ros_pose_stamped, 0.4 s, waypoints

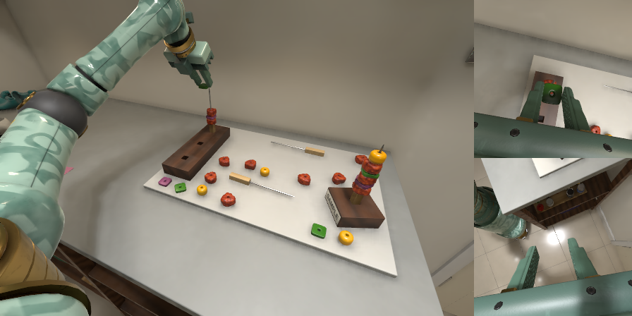R 544 -324 249, -4 42 -91, 100 8 0, 44. L 612 512 228, 56 14 -81, 26 -97 1, 28. Base. Head 38 37. Camera 189 54 404, 63 50 -60, 62 -79 0
right_pose: {position: {x: 0.5443, y: -0.3243, z: 0.2489}, orientation: {x: -0.660, y: -0.719, z: -0.147, w: 0.161}}
right_gripper: {position: 0.0436}
left_pose: {position: {x: 0.6119, y: 0.5115, z: 0.2278}, orientation: {x: -0.944, y: -0.126, z: -0.302, w: 0.034}}
left_gripper: {position: 0.0276}
base: {forward: 0.0000, left: 0.0000, turn_left: 0.000}
head: {pan: 0.666, tilt: 0.639}

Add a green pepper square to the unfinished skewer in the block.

right_pose: {position: {x: 0.5450, y: -0.3245, z: 0.2483}, orientation: {x: -0.660, y: -0.719, z: -0.147, w: 0.161}}
left_pose: {position: {x: 0.6360, y: 0.5151, z: 0.2207}, orientation: {x: -0.944, y: -0.125, z: -0.303, w: 0.035}}
left_gripper: {position: 0.0235}
base: {forward: 0.0001, left: -0.0003, turn_left: 0.000}
head: {pan: 0.665, tilt: 0.639}
